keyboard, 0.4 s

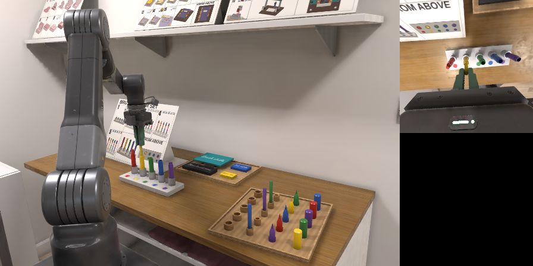R -247 366 1212, 0 100 0, 78 0 -62, 9. Base. Camera 529, -1 27 96, 100 4 0

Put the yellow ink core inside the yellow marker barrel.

> a1 f10 w1 x2
